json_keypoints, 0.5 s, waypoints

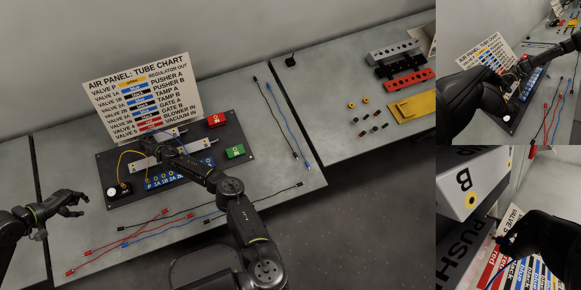R 719 14 91, 86 -15 -49, 18 98 0, 3, tips 12 28 104, 13 49 105, 5 38 54, -8 36 48, -18 35 44. L 433 219 379, -24 -35 -91, -82 57 0, 14, tips 12 -21 105, 13 -58 105, 5 -37 62, -8 -34 55, -18 -33 50. Base. Camera 186 -123 1220, 33 -11 -94, -34 -94 -1
{"right": {"points": [616.6, 33.0, 150.3, 717.3, 3.0, 91.1, 721.5, 25.9, 91.2], "thumb": [11.8, 27.5, 104.1], "index": [13.2, 49.3, 105.4], "middle": [5.5, 37.6, 53.7], "ring": [-8.4, 35.8, 47.8], "little": [-18.0, 34.5, 43.5]}, "left": {"points": [461.5, 260.5, 487.9, 419.0, 228.7, 379.0, 446.8, 209.3, 379.0], "thumb": [12.3, -20.5, 104.5], "index": [12.6, -57.6, 105.4], "middle": [5.4, -36.5, 62.0], "ring": [-8.3, -33.8, 55.5], "little": [-18.4, -32.6, 50.2]}, "base": [0.0, 0.0, 0.000]}

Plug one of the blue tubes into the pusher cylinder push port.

{"right": {"points": [616.6, 31.5, 144.4, 717.5, 3.0, 85.2, 721.1, 22.7, 85.2], "thumb": [13.8, 42.3, 100.0], "index": [16.2, 33.3, 99.3], "middle": [5.4, 37.6, 53.6], "ring": [-9.1, 36.3, 47.4], "little": [-18.0, 35.3, 42.7]}, "left": {"points": [461.6, 260.2, 488.0, 419.0, 228.4, 379.1, 446.9, 209.0, 379.2], "thumb": [12.4, -20.3, 104.6], "index": [12.4, -57.9, 105.4], "ring": [-8.3, -33.8, 55.6], "little": [-18.2, -32.6, 50.3]}, "base": [0.0, -0.1, 0.000]}
